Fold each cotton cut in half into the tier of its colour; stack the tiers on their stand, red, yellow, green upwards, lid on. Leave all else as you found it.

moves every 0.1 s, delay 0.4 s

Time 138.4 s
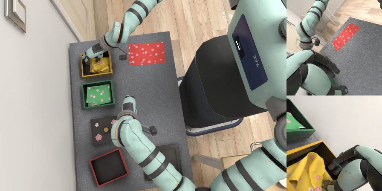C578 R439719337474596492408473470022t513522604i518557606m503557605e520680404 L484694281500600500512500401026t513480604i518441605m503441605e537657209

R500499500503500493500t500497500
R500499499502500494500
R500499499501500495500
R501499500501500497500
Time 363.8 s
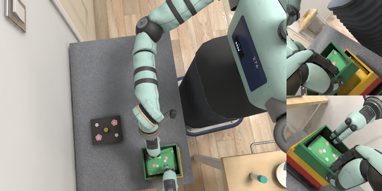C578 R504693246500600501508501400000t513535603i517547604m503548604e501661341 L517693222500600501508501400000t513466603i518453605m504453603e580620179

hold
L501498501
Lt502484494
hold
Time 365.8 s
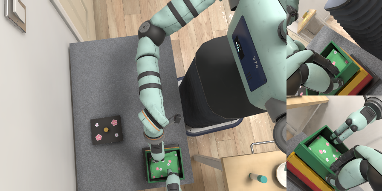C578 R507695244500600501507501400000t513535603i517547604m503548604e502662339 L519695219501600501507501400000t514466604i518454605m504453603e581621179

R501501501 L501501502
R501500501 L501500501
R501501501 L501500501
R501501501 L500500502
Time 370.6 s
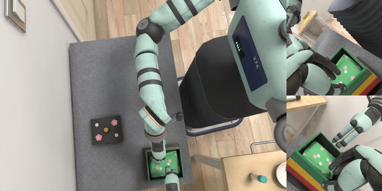C578 R507689245500600500507500400023t512521604i517557605m504557605e500659340 L516688222500600501506501400019t513477605i518445605m503445605e580619179

R504499524t501498500i500502500m500502500 L481501514499498501500t500501500i500499500m500499500
R504499523500501500500t501494500i500506500m500506500 L481501515500497501500t500505501i500496500m500496500
R503498522t500498500i500502500m500502500 L481501515500497500500t500501500i500499500m501500500
R502499522t500494500i500505500m500505500 L481501515t500505500i500496500m500496500e478504508
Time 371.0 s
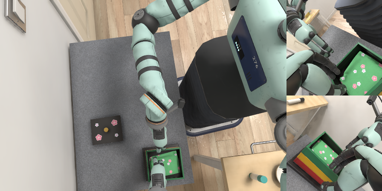C578 R508686255500600500506500400029t512518604i517560605m503561605e497659349 L506687228501600501508501400023t512478604i518443605m503443605e570623181

R502499523t500498500i500503500m500503500 L481502515500498501500t501500500i500499500m500499500
R503499523500501499500t500494500i500505500m500505500 L481502514500498501500t500504500i500496500m500496500
R504499523i500503500e502503520 L481501514499498501500
R504499523501501500500t500494500i500505500m500504500e503503519 L482502515t500503500
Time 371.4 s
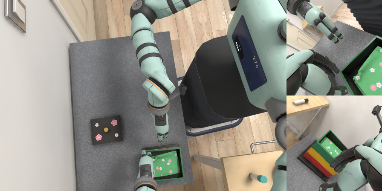C578 R510686266499600500505500400039t513514604i518565605m503566605e495661360 L496688235501600501511501401028t512481604i518440605m504440605e559627185

R504498522t500495500m500504500 L482503515
R504499521t500496500i500505500m500504500 L482505515
R503499522500500500500t500495500i500505500m500504500 L482506515
R503499523500501500500t500496500i500505500m500505500 L481507515
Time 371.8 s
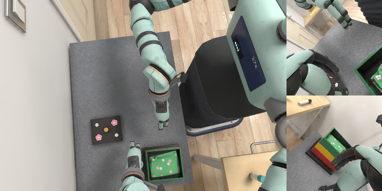C578 R511686275500600499504499400048t513509604i518569605m503570605e495662368 L488689241501600500514500401034t512484604i518437605m504437605e553629188

R503499523t500494500i500505500 L481508515
R503499523m500505500 L482508514
R503499522500501500500t500493500i500506500 L483509513
R503499521t500496500i500504500m500505500 L483510513
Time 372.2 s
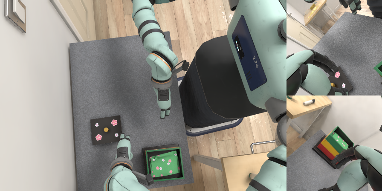C578 R512686285500600500504500400057t512504604i518575605m503574605e496662377 L479692247501600500514500401037t513485604i518436605m504436605e544632194

R503499519t500494500i500505500m500504500 L483512513
R503500514i500503500m500506500 L484512512
R502500509t500495499i500505499m500507500 L485512511
R502499505m500506500 L486513510
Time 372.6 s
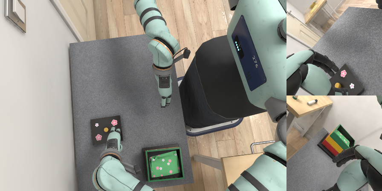C578 R513686295500600499502499400069t512498604i518580605m503580605e497662387 L471697253501600500514500401037t513485604i518436605m504436605e536636201

L487514510
L488515509
L491515507
L495512505
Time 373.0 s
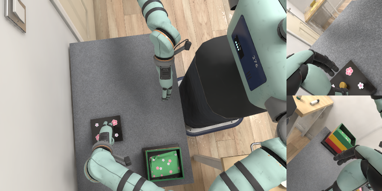C578 R514687301500600499502499400081t512492604i518587605m503586605e499662394 L463703259501600500514500401037t513485604i518436605m504436605e529641210

L497506503
L499502502
hold
hold
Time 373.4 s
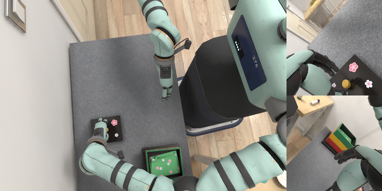C578 R514687302500600500502500400081t512490603i518589604m503589605e499661394 L457711263501600500514500401037t513485604i518436605m504436605e524648220

hold
hold
hold
R501499499 L502498499
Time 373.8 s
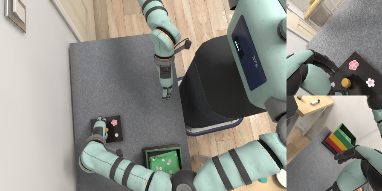C578 R514687302500600500502500400081t512490603i518589604m503589605e499661394 L456713263500600500514500401037t513485604i518436605m504436605e524648222

hold
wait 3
L501499500
L501501500
L502503500
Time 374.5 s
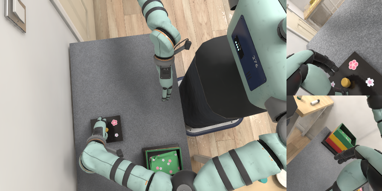C578 R514687301500600500502500400081t512490603i518589604m503589605e499661394 L456713263500600500514500401037t513485604i518436605m504436605e524648221

L502504500
L502504500501500500500
L502504500
L502504500
L502504500
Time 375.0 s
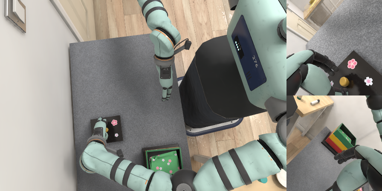C578 R514687301500600500502500400081t512490603i518589604m503589605e499661394 L456714263500600500514500401037t513485604i518436605m504436605e524649222

L502503500
L501502500
L501502500
hold
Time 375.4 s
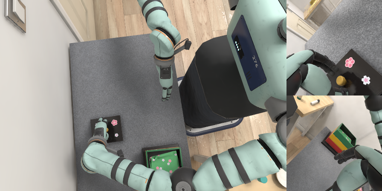C578 R514687301500600500502500400081t512490603i518589604m503589605e499661394 L456717263500600501514501401037t513485604i518436605m504436605e524651223

hold
Lt500499500i500501500m500501500
Lt500495500i500505500m500505500
hold
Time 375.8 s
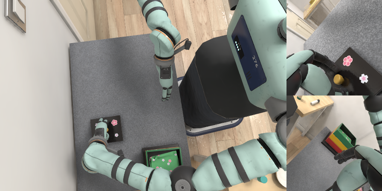C578 R514687301500600500502500400081t512490603i518589604m503589605e499661394 L456719263500600501514501401037t513485604i518436605m504436605e524652224

Li500502500m500501500
Lt501491498i500505499m500503499
Lt500496500i500505500m500505500
Lt500497500m500505500
Lt499502501i500501500m500502500
Lt500496499i500503499m500501499
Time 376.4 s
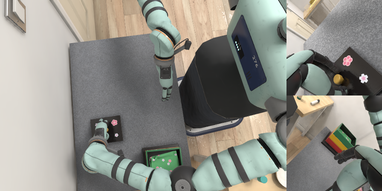C578 R514687301500600500502500400081t512490603i518589604m503589605e499661394 L456719263500600501514501401028t513481604i518440605m504440605e524652224

Lt500499500i500501500m500501500
Lt500497499i500503500
Lt501492498i500506498m500503499
Lt501487496i500510497m500505498
Lt501490497i500507498m500504499
Lt500494499i499505499m500502500
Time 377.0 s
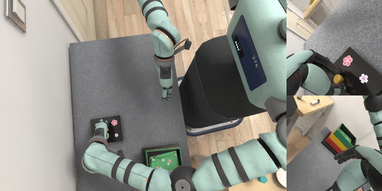C578 R514687301500600500502500400081t512490603i518589604m503589605e499661394 L456719263500600501514501401017t513475604i518445605m504445605e524652224

Li499505499
Lm500502500
Lt501492498i500506498m500503499
Li500507498
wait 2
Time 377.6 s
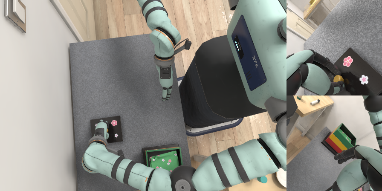C578 R514687301500600500502500400081t512490603i518589604m503589605e499661394 L456719263500600501514501401011t513472604i517448605m504448604e524652224

L502496500
L502493500
L501488500e497492499
L501483501
L501479500
L502477500t501489497i499507498m500504499
L505477499t501488496i499508498
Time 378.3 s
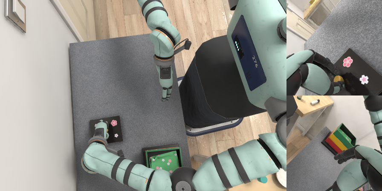C578 R514687301500600500502500400081t512490603i518589604m503589605e499661394 L456717263500600501514501401010t513471604i518449605m504448604e524651223

L507478498t501487495i499509497m500505499
L508478496t501486495i499510496m500506498
L509479495
L510481495
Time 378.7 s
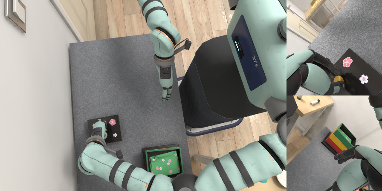C578 R514687301500600500502500400081t512490603i518589604m503589605e499661394 L457707262500600501514501401009t513471604i518449605m503448605e525645218

L511482495
L512482495e506488489
L513482494e507487488
L515484493
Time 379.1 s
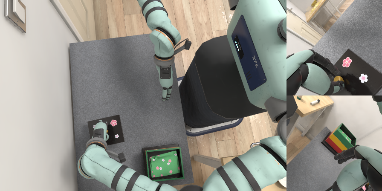C578 R514687301500600500502500400081t512490603i518589604m503589605e499661394 L460699260500600501514501401008t513471604i517450605m503449605e528640212

L517485492500501499500
L518486491
L519488491500501500500
L519490491
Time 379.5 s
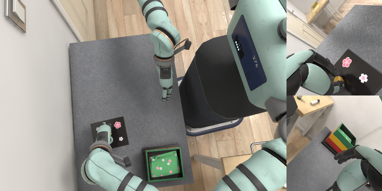C578 R514687301500600500502500400081t512490603i518589604m503589605e499661394 L465692258500600501514501401008t513471604i517450605m503449605e531635207

L519493490
L519495490500501499500
L519497490
L519498491
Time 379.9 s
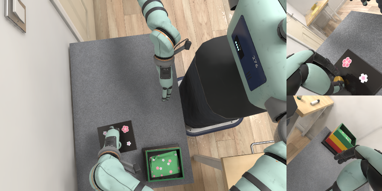C578 R514687301500600500502500400081t512490603i518589604m503589605e499661394 L473687254500600500513500401008t513471604i517450605m503449605e537631199

L519498491500501500500
L520498491
L520498491
L520498490500501499500
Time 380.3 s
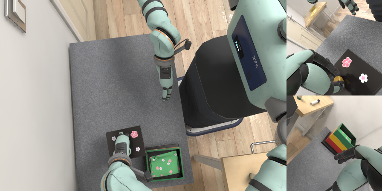C578 R514687301500600500502500400081t512490603i518589604m503589605e499661394 L481686249500600500512500401008t513471604i517450605m503449605e544629193

L520497490e515494492
L520498490e515493493
L520498491
L520498491500501500500t500486495i500509497m501506497
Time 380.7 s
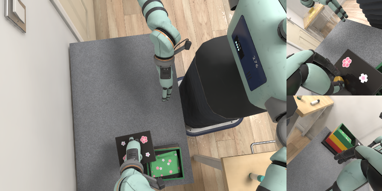C578 R514687301500600500502500400081t512490603i518589604m503589605e499661394 L489686245500600500511500401008t513471604i517450605m503449605e552628188

L519498491
L519498491
L519499491
L518499492
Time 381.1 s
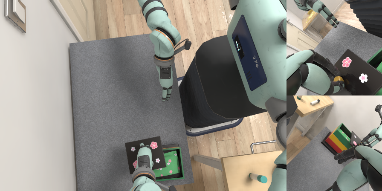C578 R514687301500600500502500400081t512490603i518589604m503589605e499661394 L498686240500600500511500401008t513471604i517450605m503449605e560625184

L518500492
L517502492
L514503493
L510503496
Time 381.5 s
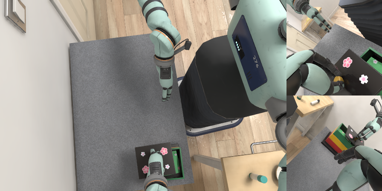C578 R514687301500600500502500400081t512490603i518589604m503589605e499661394 L506686235500600500510500401008t513471604i518451605m503449605e568623182

L507502498
hold
hold
hold
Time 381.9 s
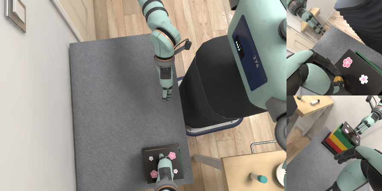C578 R514687301500600500502500400081t512490603i518589604m503589605e499661394 L513688231500600501510501401008t513471604i518451605m503449605e576621180

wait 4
L500499501501501500500
hold
L501499501501501500500
L501499502502502500500
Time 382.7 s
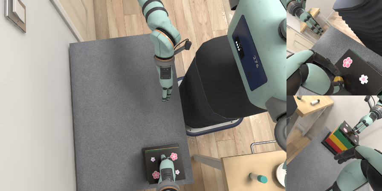C578 R514687301500600500502500400081t512490603i518589604m503589605e499661394 L514688231500600500510500401008t513471604i518451605m503449605e576621180

L501499502503503500500
L501499501
L501499500501502500500
L501499501i499508498
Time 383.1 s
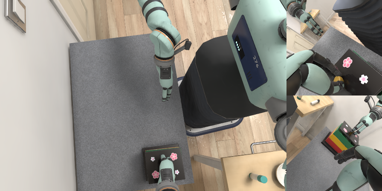C578 R514687301500600500502500400081t512490603i518589604m503589605e499661394 L514688231500600502509502400008t513471604i518451605m503449605e576621180

hold
hold
hold
hold
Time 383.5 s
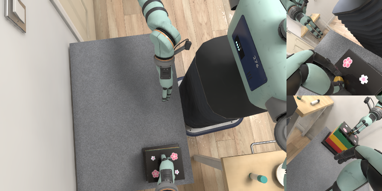C578 R514687301500600500502500400081t512490603i518589604m503589605e499661394 L514689231501600505505505400008t513471604i518451605m503449605e575622180

hold
L501498501501500500500
L501499501
L501500501500500499500
L501500501
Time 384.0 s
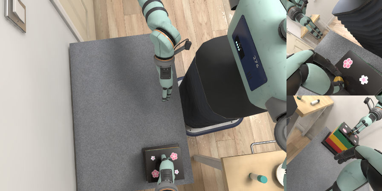C578 R514687301500600500502500400081t512490603i518589604m503589605e499661394 L514689231501600505505505400008t513471604i517450605m503449605e575622180

L501500501
L501501501
L501501501
L501501501
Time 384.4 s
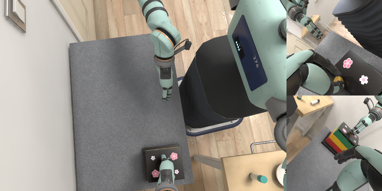C578 R514687301500600500502500400081t512490603i518589604m503589605e499661394 L514689231502600506505506400008t513471604i517450605m503449605e575623180

hold
L501500501
L501500501
L501500501
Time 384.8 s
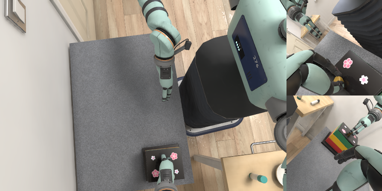C578 R514687301500600500502500400081t512490603i518589604m503589605e499661394 L514690231502600506505506400008t513471604i517450605m503449605e575623180

L501501501
L501498501
hold
hold
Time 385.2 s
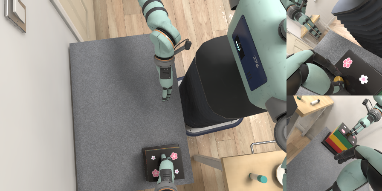C578 R514687301500600500502500400081t512490603i518589604m503589605e499661394 L514691231502600506505506400008t513471604i517450605m503449605e575624180

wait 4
L501499501
L501500501
hold
L500500501
L500501501
hold
L501500501
hold
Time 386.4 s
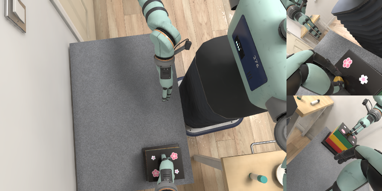C578 R514687301500600500502500400081t512490603i518589604m503589605e499661394 L514691232502600506505506400008t513471604i517450605m503449605e575624180

hold
L501498501t501490497i500506498m500505498
Lt500497499i500502499m500501499
Lt500501500i500499500m500499500
Lt500501500i500498500m500498500
Lt500502500i500498500m500498500
Lt500502500i500497500m500498500
Lt500504500i500496500m500497500
Lt500503500m500498500
Li500497500
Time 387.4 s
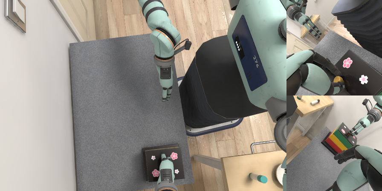C578 R514687301500600500502500400081t512490603i518589604m503589605e499661394 L514691232502600506505506400012t513473604i518449605m503447605e575624180

Lt500502500m500499500
Lt500504501i500496500m500497501
Lt500508501i500493500m500492501
hold
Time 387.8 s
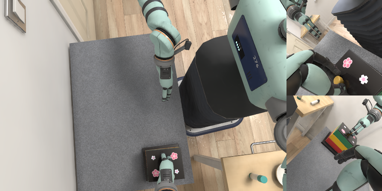C578 R514687301500600500502500400081t512490603i518589604m503589605e499661394 L514691232502600506505506400019t512476604i518445605m503445605e575624180

hold
hold
hold
hold
hold
